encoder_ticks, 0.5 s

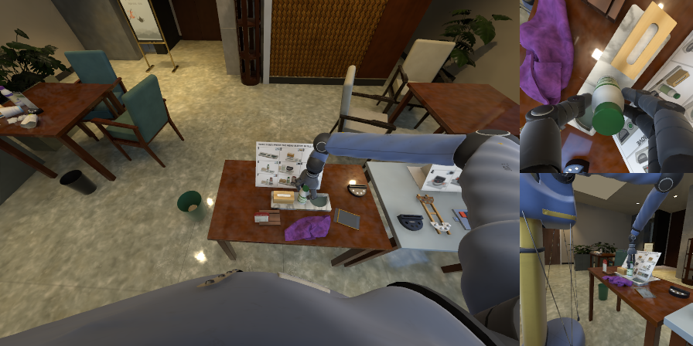R joints 73 41 -104 105 -69 -19 120, 648 -215 883, 0 -1 -100, 85 52 -1, 45, tips 0 -34 176, 15 34 178, -15 35 178. Torso joints 935. Base. Camera 132 -2 1741, 59 5 -80, 8 -100 0
2878,2515,865,3237,1262,1833,3416,45,0,-34,176,15,34,178,-15,35,178,935,0,0,2048

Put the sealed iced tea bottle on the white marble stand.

2877,2516,865,3237,1263,1831,3415,54,0,-39,176,15,39,178,-15,40,178,935,0,0,2048
